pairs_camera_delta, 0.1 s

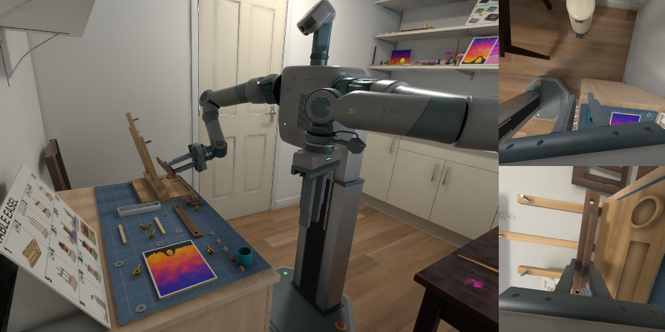R -356 13 1220, -83 38 -41, 19 88 44, 29. L 140 122 645, -6 95 31, -69 19 -70, 30. Base. Camera 1324, 5 -95 -31

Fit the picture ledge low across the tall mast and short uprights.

R: position x=-5 y=+1 z=-1 rotation rx=+0.0 ry=+0.2 rz=+0.1 grip=-29 | L: position x=+0 y=+0 z=+0 | base forward=+0 left=+0 turn_left=+0.0
